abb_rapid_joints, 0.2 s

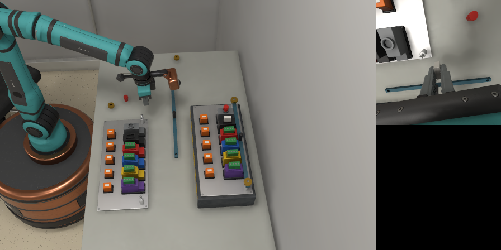R joints 22 -5 109 0 76 -22, 562 -203 103, 0 1 -100, 1 100 1, 11. Camera 549 -1245 1338, 10 58 -81, 98 -17 0
MoveAbsJ [22.2,-4.8,108.8,0.5,75.8,-21.8], vmax, fine, tool0;
g_MoveTo 10.8;

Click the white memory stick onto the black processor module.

MoveAbsJ [29.8,-5.3,108.1,0.0,77.1,-26.2], vmax, fine, tool0;
g_MoveTo 0.0;
